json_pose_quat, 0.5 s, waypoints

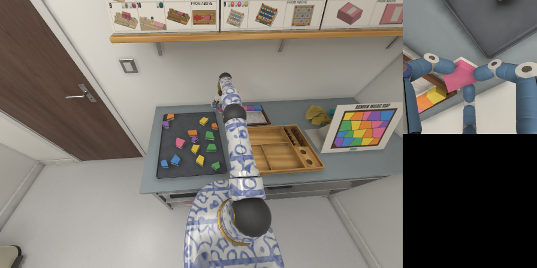R 743 -31 79, 12 0 -99, 90 41 11, 30, tips 0 -30 132, 13 7 128, -21 11 133. Base. Camera 15 148 744, 61 -4 -79, -6 -100 0
{"arm": {"position": [0.743, -0.031, 0.079], "rotation": [0.048, 0.541, 0.839, 0.032], "gripper": 0.030, "thumb": [0.000, -0.030, 0.132], "index": [0.013, 0.007, 0.128], "middle": [-0.021, 0.011, 0.133]}, "base": [0.000, 0.000, 0.000]}

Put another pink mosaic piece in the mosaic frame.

{"arm": {"rotation": [0.048, 0.541, 0.839, 0.033], "gripper": 0.015, "thumb": [0.000, -0.023, 0.128], "index": [0.012, 0.007, 0.127], "middle": [-0.016, 0.002, 0.128]}, "base": [0.001, -0.110, 0.000]}
